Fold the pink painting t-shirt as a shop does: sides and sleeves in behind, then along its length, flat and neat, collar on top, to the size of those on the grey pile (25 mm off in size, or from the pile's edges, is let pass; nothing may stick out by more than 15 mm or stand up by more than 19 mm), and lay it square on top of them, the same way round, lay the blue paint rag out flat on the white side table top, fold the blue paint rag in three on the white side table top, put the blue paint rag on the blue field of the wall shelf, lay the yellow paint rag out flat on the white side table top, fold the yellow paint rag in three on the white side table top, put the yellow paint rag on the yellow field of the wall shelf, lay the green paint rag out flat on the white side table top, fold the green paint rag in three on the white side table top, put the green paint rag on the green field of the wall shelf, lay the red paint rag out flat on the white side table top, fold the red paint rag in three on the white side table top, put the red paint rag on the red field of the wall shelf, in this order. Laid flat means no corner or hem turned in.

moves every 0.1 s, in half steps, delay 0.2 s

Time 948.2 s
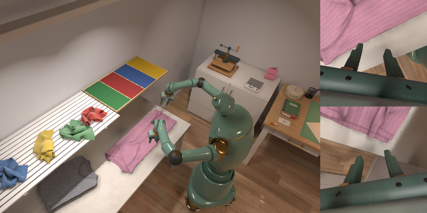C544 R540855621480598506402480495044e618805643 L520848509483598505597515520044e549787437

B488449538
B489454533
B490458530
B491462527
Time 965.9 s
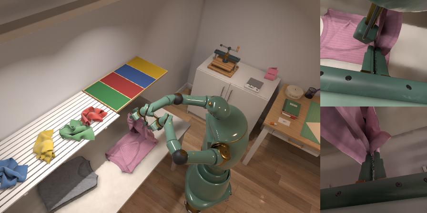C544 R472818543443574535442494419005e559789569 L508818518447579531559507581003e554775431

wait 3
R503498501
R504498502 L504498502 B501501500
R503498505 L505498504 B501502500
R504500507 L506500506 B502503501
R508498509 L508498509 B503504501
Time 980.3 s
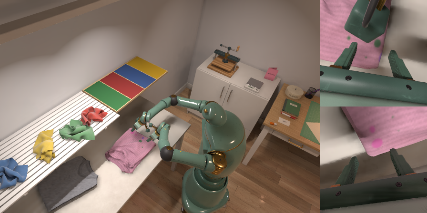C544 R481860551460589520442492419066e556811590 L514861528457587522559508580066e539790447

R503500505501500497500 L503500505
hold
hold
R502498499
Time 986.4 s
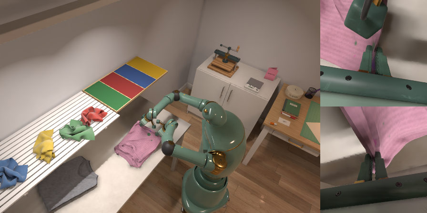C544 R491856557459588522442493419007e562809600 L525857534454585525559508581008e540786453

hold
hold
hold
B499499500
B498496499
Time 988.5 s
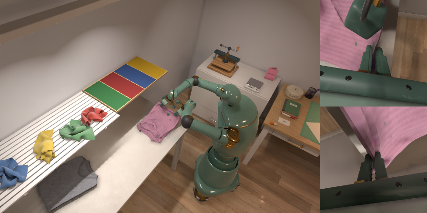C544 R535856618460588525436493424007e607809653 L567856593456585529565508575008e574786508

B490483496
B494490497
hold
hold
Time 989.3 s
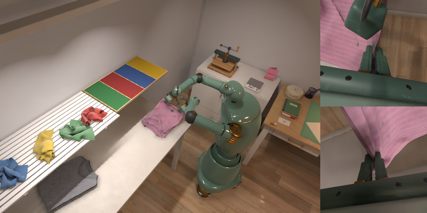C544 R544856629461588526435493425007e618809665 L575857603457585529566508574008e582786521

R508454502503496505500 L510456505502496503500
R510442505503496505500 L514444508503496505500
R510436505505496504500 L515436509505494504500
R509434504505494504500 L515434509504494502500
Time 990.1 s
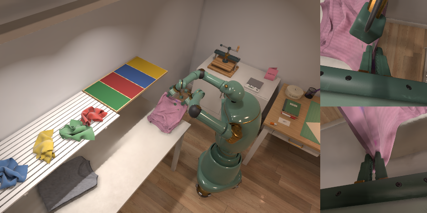C544 R547834630454585527440493420007e621797669 L580834606451582530561508579008e587770523

R510434505505498504500 L512432509
R510434508506498501500 L512432509503498501500
R509434511 L511432510504500500500
R511436510504500500500 L511434510504500500500
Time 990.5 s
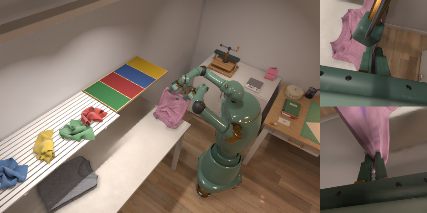C544 R550820632451583529442494418007e623789670 L582819608449580531558506581008e592762523

R511434510504500500500 L509434511504500500500
R511432510506500499500 L507434512504500500500
R509432511507500500500 L507436512504500500500
R507436512 L509438511506500499500
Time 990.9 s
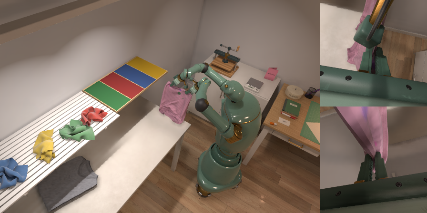C544 R552806634452582531443497418007e624781669 L584805611449579533559503581008e595756522

R508450509504500500500 L508450509
R506464506 L506462506
R502482503 L504480502
R500494500
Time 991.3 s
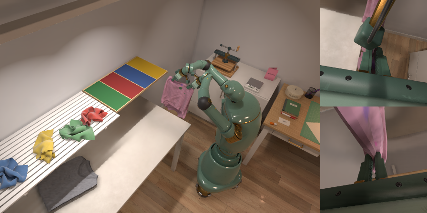C544 R553795636452581533443500418007e626775668 L585795613450579535559501581008e598753522

L500498500502500499500
hold
hold
hold
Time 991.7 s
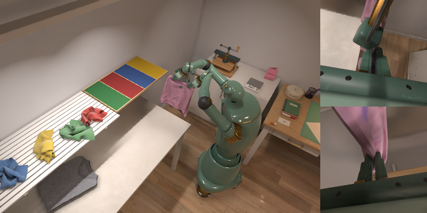C544 R553794636452581534443500418007e626774667 L585793613450579536559500581008e599753523

hold
hold
hold
hold
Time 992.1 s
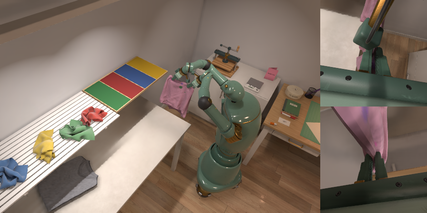C544 R553794636452581534443500418007e626774667 L585793613450579536559500581008e598753522

hold
hold
hold
hold
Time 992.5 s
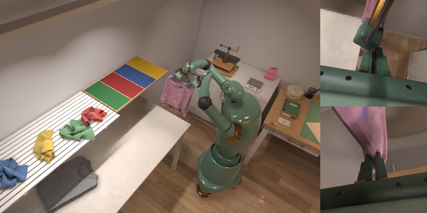C544 R553794636452581534442500418007e626774667 L585793613450579536559500581008e598753522

hold
hold
hold
hold
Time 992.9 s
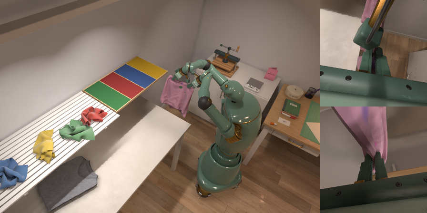C544 R553794636452581534442500418007e626774667 L585793613450579536559500581008e598753522

hold
hold
hold
hold
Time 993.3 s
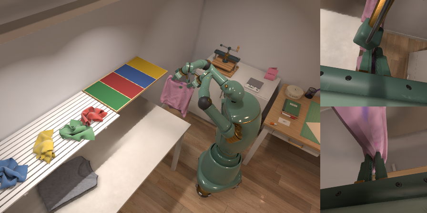C544 R553794636452581534442500418007e626774667 L585793613450579536559500581008e598753522

hold
hold
R502500499 L502500499
R501510502 L503510498
R501524502 L503524498
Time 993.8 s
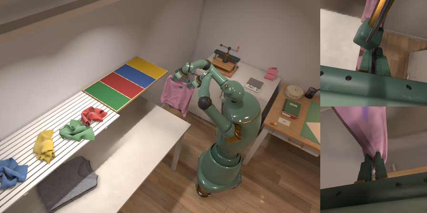C544 R553794636452581534443500418007e626774667 L585793613450579536559500581008e598753522

R501542502499502498500 L503542501
R499554503 L503554501499500498500
R498560501499500498500 L503560501
R499562498498500497500 L504560502499500498500
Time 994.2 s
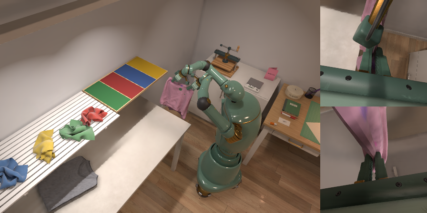C544 R553801636453582534442500419007e626777669 L585801613450579536559500581008e597754523

R503560498 L503560501499500498500
R503558498499500498500 L503558498499500498500
R503558498499500498500 L502560496498500497500
R502558499498500497500 L503558498
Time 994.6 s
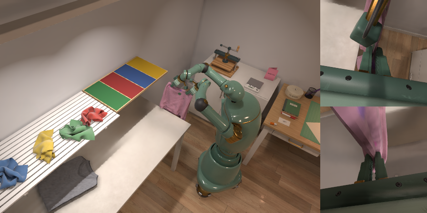C544 R553815636455583533442500419007e625784671 L585814613451580535558500581008e594760525

R500560500 L503558498499500498500
R501560502499500498500 L505560497499500498500
R500560500498500497500 L502558496499500498500
R497558499500500496500 L500556496500500496500
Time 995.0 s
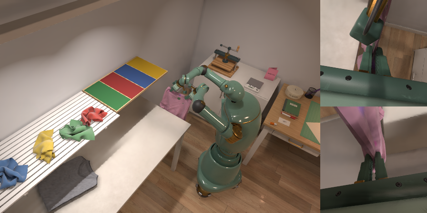C544 R553830636457584532441500419007e625793672 L586829613453582534558500581008e591767527

R497560499501500494500 L500558493500502493500
R498560497501500494500 L499558491501502494500
R498560497500500496500 L500560493501500494500
R498558497500500496500 L500558496500500493500
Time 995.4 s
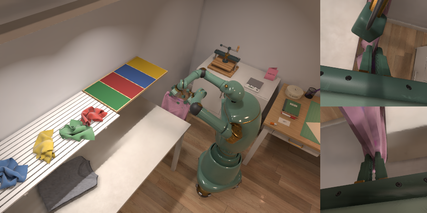C544 R553842636460586532441503419007e624799672 L585841612456583534559498581008e588773528

R498558497500500493500 L498558497500500493500
R496558493500500493500 L496558493500500493500
R492552486501500494500 L494552487502500492500
R488544481503500493500 L490544480502500492500
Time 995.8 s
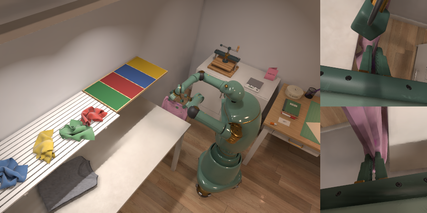C544 R552857635465588531441506419007e622807669 L585856611461585534559495581008e585784528

R482534471505500492500 L482536471505500492500
R475526464507500493500 L477528463506500491500
R471518457506500494500 L473518456506500494500
R469510454504500495500 L470512452504500495500
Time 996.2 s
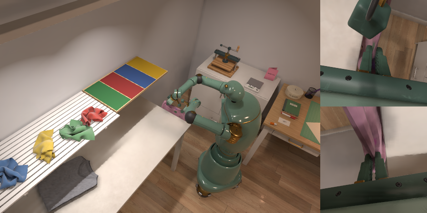C544 R548865630470589534442511419007e617810664 L581864606465586536558490581008e582790523

R468504452503500498500 L470506452504500495500
R465500451504498500500 L469502451
R465498451504498500500 L467500450502500499500
R468498452 L468502452503500498500
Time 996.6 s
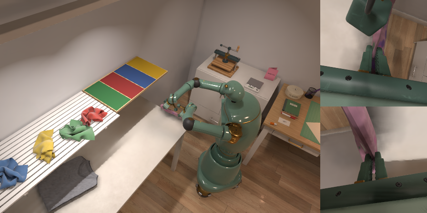C544 R541867620473589537442515420007e610812651 L575867596469586539558485580008e578793510

R473500460502500499500 L475502459
R483500473 L483500473
R493498488 L493498488
R498498497
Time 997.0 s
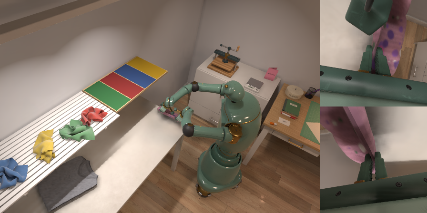C544 R534867611475589538442518420007e604812637 L568867587469586541558483580008e577795498

hold
hold
hold
hold
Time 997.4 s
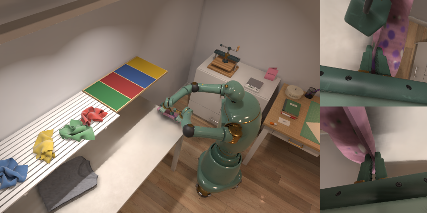C544 R534867610475589538443518420007e604812635 L567867586469586541558483580008e577795497

hold
hold
hold
hold
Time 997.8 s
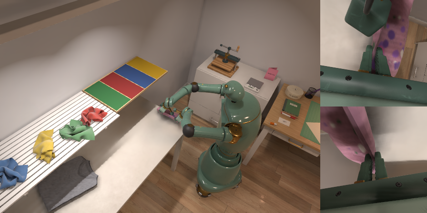C544 R534867610474589538443518420007e604812635 L567867586469586541558483580008e577795497

hold
hold
hold
hold
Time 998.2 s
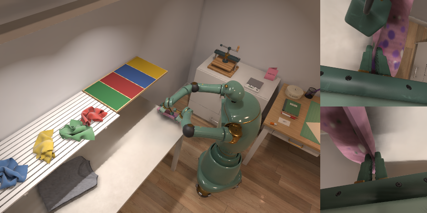C544 R534867610474589538443518420007e604812635 L567867586469586541558483580008e577795497

hold
hold
hold
hold
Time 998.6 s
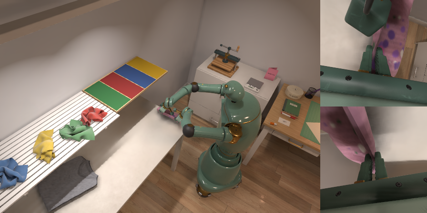C544 R534867610474589538443518420007e604812635 L567867586469586541558483580008e577795497

hold
B501502500
B502506500
L501500497 B504510500
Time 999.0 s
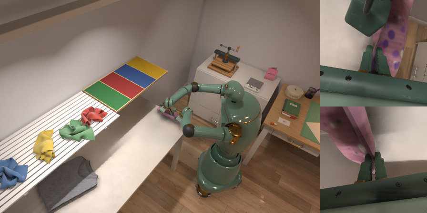C544 R534867610474589538443518420007e604812635 L567867586469586541558483580008e577795497

B507515500
B509520500
B511524499
B512528499
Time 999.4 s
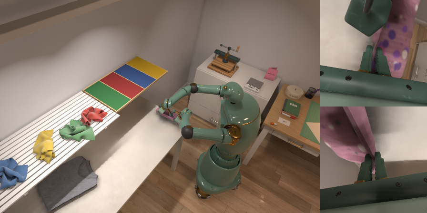C544 R531867605474589538443518420007e601812632 L564867582469586541558483580008e574795493

B513531500
B516535500
B517538500
B518541499
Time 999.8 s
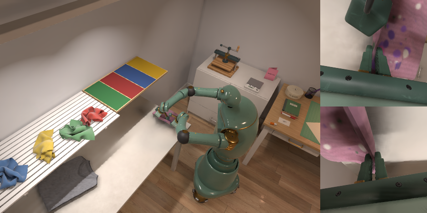C544 R523867594474589538442518420007e594812621 L556867570469586541558483580008e567795482

B519543499
B520545500
B520546500
B520546499
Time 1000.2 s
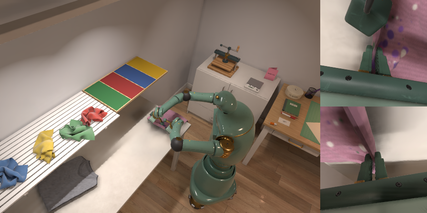C544 R511867578474589538442518420007e583812605 L545867554469586541558483580008e555795467

B521547499
B520547500
B520546500
B520545500
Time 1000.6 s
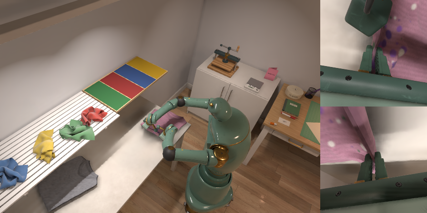C544 R497867558475589538442518420007e567812583 L530867534469586541558483580008e539795444

B519543499
B518541499
B517538500
B516535500
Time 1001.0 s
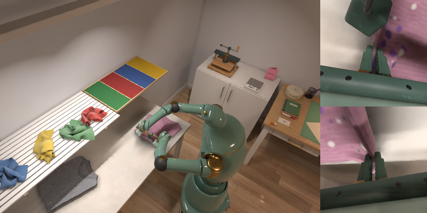C544 R486867543475589538442518420007e558812570 L520867519470586541558483580008e530795431

B514532500
B512529500
B511525499
B509520499
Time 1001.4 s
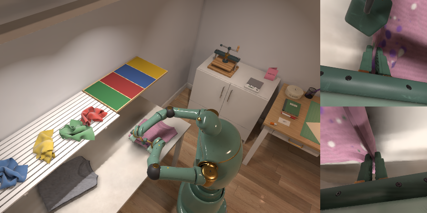C544 R476867528475589538442518420007e546812553 L509867504470586541558483580008e518795415

B507515500
B505511500
B503507500
hold
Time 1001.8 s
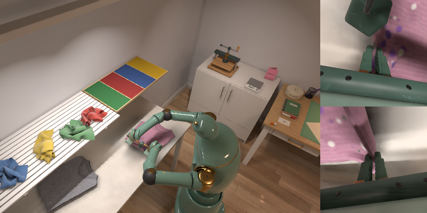C544 R471867523475589538442518421007e542812548 L505867499470586541558483579008e514795410

hold
hold
hold
hold
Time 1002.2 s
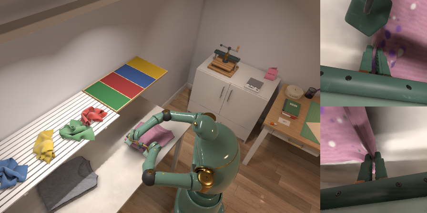C544 R471867522475589538442518421007e541812546 L504867498470586541558483579008e513795408

hold
R501510497502500499500 L499510498502500499500
R499520494503498498500 L496520498503500498500
R497524492503498498500 L495526496502500496500
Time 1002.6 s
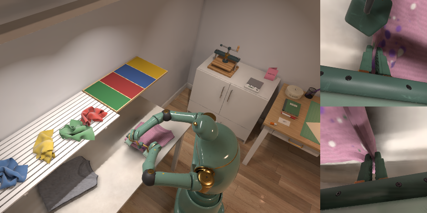C544 R471868522475589538442518421007e541812546 L504867498470586541558483579008e513795408

R498522489503498498514 L495522496502500496514
R495512489 L495510492
R492502484502500499532 L492500486500500500528
R488492481 L487492480500500500500
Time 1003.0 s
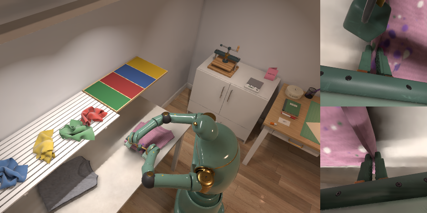C544 R470873520476588540443521420020e540815543 L503872497472586543558480579022e513799407

R484488475500500500507 L482490476500500500507
R481488469 L479488471
R480482468499500503503 L479482466500500500503
R485458476 L484458475
